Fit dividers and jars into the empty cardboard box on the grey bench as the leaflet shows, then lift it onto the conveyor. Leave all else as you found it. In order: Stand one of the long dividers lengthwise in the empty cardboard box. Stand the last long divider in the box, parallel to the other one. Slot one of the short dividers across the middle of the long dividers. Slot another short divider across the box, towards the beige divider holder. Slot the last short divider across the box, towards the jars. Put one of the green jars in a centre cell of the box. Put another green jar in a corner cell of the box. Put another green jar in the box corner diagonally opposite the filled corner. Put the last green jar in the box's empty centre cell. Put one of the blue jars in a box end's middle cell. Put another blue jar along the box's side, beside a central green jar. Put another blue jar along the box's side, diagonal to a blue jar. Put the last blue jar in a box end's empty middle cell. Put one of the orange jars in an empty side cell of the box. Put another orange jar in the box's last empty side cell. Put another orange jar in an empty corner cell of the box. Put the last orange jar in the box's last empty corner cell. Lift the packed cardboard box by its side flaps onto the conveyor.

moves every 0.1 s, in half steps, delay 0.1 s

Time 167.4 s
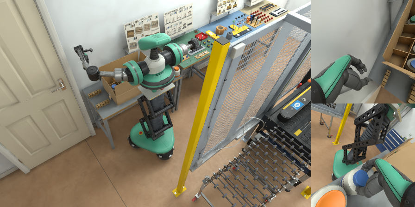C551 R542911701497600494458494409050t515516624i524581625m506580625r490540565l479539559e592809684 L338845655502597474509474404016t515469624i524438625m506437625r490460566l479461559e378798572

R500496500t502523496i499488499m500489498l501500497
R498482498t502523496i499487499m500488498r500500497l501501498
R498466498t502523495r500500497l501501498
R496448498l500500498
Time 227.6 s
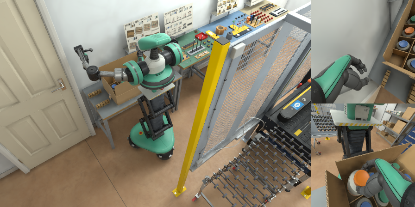C551 R478877673538592500484507402048t515516624i524578625m506580625r490543556l478541551e541817702 L338845655502597474509474404016t515469624i524438625m506437625r490460566l479461559e378798573

hold
R500502500
R500520500502500504500
R500542500504500506500
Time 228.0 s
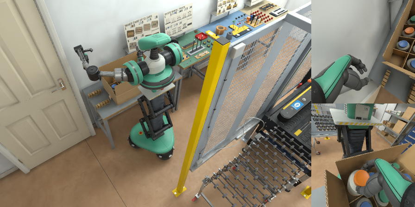C551 R478879673537593501484508402048t515516624i524578625m506580625r490543556l478541551e542818702 L338845655502597474509474404016t515469624i524438625m506437625r490460566l479461559e378798573

R502566500e496518494
R502582498e488526490
R500590500e484532488
R500590500e484536486
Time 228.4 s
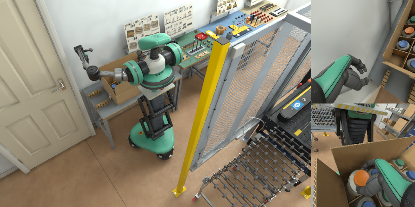C551 R478895673536593501483508402048t515516624i524578625m506580625r490543556l478541551e540823700 L338845655502597474509474404016t515469624i524438625m506437625r490460566l479461559e378797573

R502574500e486530488
R500554500
R500536500502498502500
R500524500
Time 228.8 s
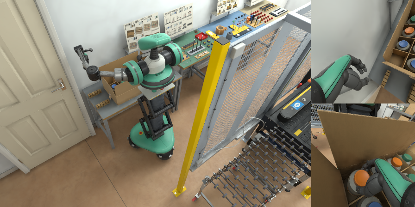C551 R478908673536593502484508402048t515516624i524578625m506580625r490543556l478541551e537828698 L338845655502597474509474404016t515469624i524438625m506437625r490460566l479461559e378798573

R500512500
hold
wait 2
Rt501512498i499493499m500495499
Rt501500500i500499500m500499500
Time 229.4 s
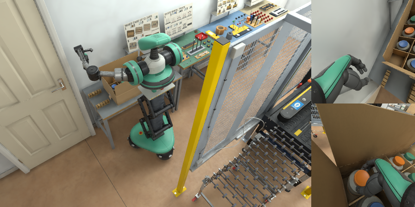C551 R478909673535593502484508402048t515516624i524579625m506580625r490543556l478541551e537829697 L338845655502597474509474404016t515469624i524438625m506437625r490460566l479461559e378798573

Rt500499500i500501500m500501500
Rt500499500i500502500m500502500
Rt500499500i500503500m500503500
Rt500498500i500503500m500503500
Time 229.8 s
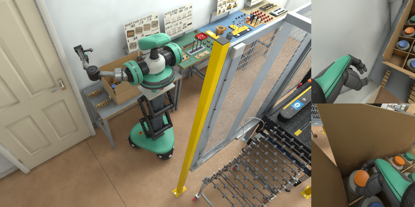C551 R478909673535593502484508402053t515514625i524581626m507582625r490543556l478541551e537829697 L338845655502597474509474404016t515469624i524438625m506437625r490460566l479461559e378798573

Rt500494500i500504500m500503500r500499504l500500502
Ri500502500m500501500r500499503l500499503
Rr500498507l501498506
Rt501500500r500499504
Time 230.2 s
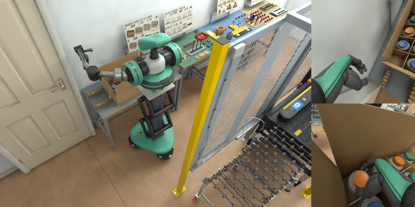C551 R478909673535593502484508402061t515508625i524584626m507584625r490541561l478540556e537829697 L338845655502597474509474404016t515469624i524438625m506437625r490460566l479461559e378798573

R500486500t500501500l500500503
R500464500r500500502l500500502
R500436504t500501500r500500502
R500412510r500500502
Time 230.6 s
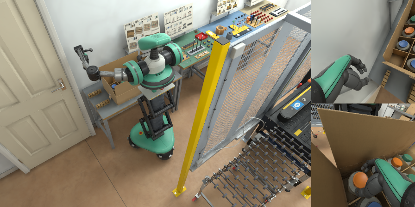C551 R477900673535594503484509402060t515509625i524584626m507584625r490541564l478539558e538826699 L338845655502597474509474404016t515469624i524438625m506437625r490460566l479461559e378798573

R497392520r500500502l501500501e518452518
R497378532498502500500e515444520
R501372544498504500500e520442519
R509376552498508502500
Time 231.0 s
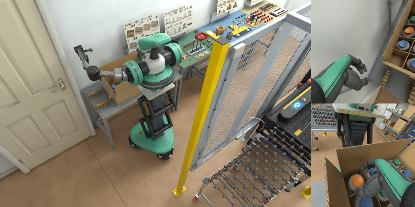C551 R477878679535594502483508402060t515509625i524584626m507584625r490541565l479539559e543816703 L338845655502597474509474404016t515469624i524438625m506437625r490460566l479461559e378798573

R520386567500518510500t500497500i500503500m500503500
R538402583500528516500
R556424597499538522500
R567448608501546528500
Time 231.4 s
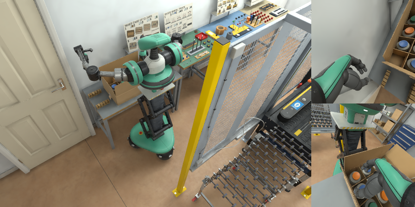C551 R484858695524597497465505407065t515507625i524587626m507587625r490541565l479539559e558807702 L338845655502597474509474404016t515469624i524438625m506437625r490460566l479461559e378798573

R573476614505554530500e615476463
R577496616511558532500e611478453
R577512614515560532500e601482447
R577528610517560530500
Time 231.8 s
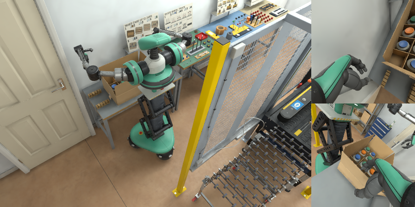C551 R498856719499600498430498428065t515507625i524587626m507587625r490541565l479539559e581803693 L338845655502597474509474404016t515469624i524438625m506437625r490460566l479461559e378797573

R573542606521560529500
R569556602525560525500
R562568598525558521500
R556578593526554519500
